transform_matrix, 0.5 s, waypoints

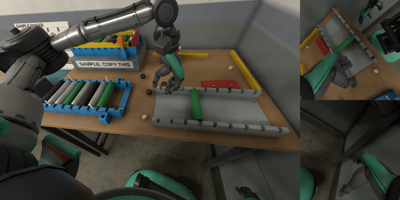R 224 -289 602, 0 0 -100, 100 0 0, 96, tips 15 -12 123, 21 106 124, 4 106 125, -13 107 122, -28 104 102. L 419 127 967, -13 46 -88, -24 84 48, 34, tips 15 -22 125, 21 -71 126, 4 -71 126, -12 -72 122, -28 -74 109. Base. Head 24 42. Camera 149 34 1247, 55 30 -77, 40 -91 -7
right matrix: 0.000 1.000 -0.001 0.224 1.000 0.000 0.000 -0.289 0.000 -0.001 -1.000 0.602; gripper: 0.096; thumb: 0.015 -0.012 0.123; index: 0.021 0.106 0.124; middle: 0.004 0.106 0.125; ring: -0.013 0.107 0.122; little: -0.028 0.104 0.102
left matrix: -0.963 -0.235 -0.134 0.419 -0.271 0.843 0.464 0.127 0.004 0.483 -0.876 0.967; gripper: 0.034; thumb: 0.015 -0.022 0.125; index: 0.021 -0.071 0.126; middle: 0.004 -0.071 0.126; ring: -0.012 -0.072 0.122; little: -0.028 -0.074 0.109
base: 0.000 0.000 0.000
head: 0.419 0.732

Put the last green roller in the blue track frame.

right matrix: 0.000 1.000 0.000 0.225 1.000 0.000 0.000 -0.289 0.000 0.000 -1.000 0.603
left matrix: -0.960 -0.255 -0.120 0.444 -0.282 0.867 0.411 0.004 -0.001 0.428 -0.904 0.963; thumb: 0.015 -0.023 0.125; middle: 0.004 -0.072 0.126
head: 0.417 0.731
